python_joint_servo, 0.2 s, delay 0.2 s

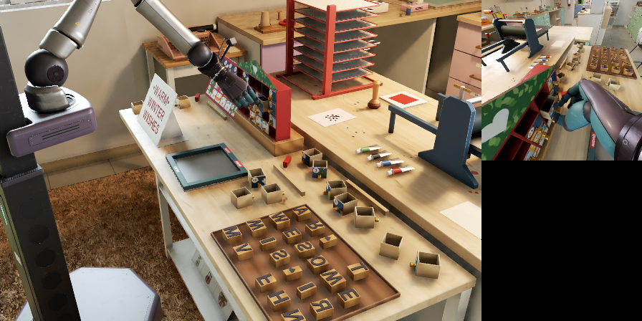R joints -4 48 -27 98 104 -20 -3, 610 -271 171, 60 -14 -79, -24 -97 -1, 7, tips 15 31 124, 16 62 125, 6 43 74, -10 40 66, -21 39 59. Torso joints 746. Base. Camera -401 -1379 788, 57 67 -49, 75 -66 -3
arm.servo_j([-0.068, 0.834, -0.478, 1.709, 1.824, -0.347, -0.058])
arm.gripper.move(0.007)
arm.move_thumb(0.015, 0.031, 0.124)
arm.move_index(0.016, 0.062, 0.125)
arm.move_middle(0.006, 0.043, 0.074)
arm.move_ring(-0.010, 0.040, 0.066)
arm.move_little(-0.021, 0.039, 0.059)
torso.move(0.746)
base.move(0.000, 0.000, 0.000)

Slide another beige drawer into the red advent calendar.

arm.servo_j([-0.027, 0.851, -0.435, 1.650, 1.871, -0.373, -0.127])
arm.gripper.move(0.000)
arm.move_thumb(0.016, 0.040, 0.122)
arm.move_index(0.017, 0.053, 0.123)
arm.move_middle(0.006, 0.043, 0.071)
arm.move_ring(-0.010, 0.040, 0.063)
arm.move_little(-0.021, 0.039, 0.057)
